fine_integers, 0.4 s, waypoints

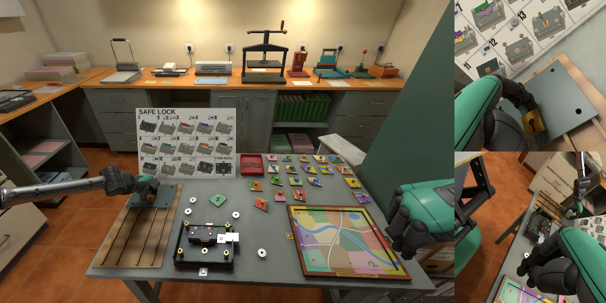R 297 -260 1082, 0 0 -100, -2 100 0, 0, tips 15 59 118, 24 48 125, 5 40 120, -10 42 60, -21 41 54. L 541 348 834, 0 0 -100, -100 -8 0, 30, tips 16 -26 124, 24 -70 125, 7 -71 125, -10 -41 57, -22 -41 52. Base. Head 6 34. Camera 111 10 1396, 80 9 -60, 11 -99 -1
29653,-26006,108193,-380,31391,-48,0,1470,5928,11783,2401,4759,12472,514,3957,11977,-984,4151,5985,-2086,4095,5386,54109,34833,83391,23089,-21275,-2,2956,1551,-2604,12383,2366,-7045,12518,661,-7075,12488,-959,-4143,5705,-2158,-4096,5175,0,0,0,1095,5909

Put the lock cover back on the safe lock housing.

29622,-26024,108206,-380,31389,-45,0,1592,5493,11995,2199,4346,12289,602,4470,12294,-986,4151,5997,-2110,4097,5349,53872,34401,85281,23128,-21302,70,1488,1745,-4899,11695,2222,-5910,12283,615,-6022,12149,-1012,-4194,5626,-2127,-4102,5151,-6,-2,0,1095,5909
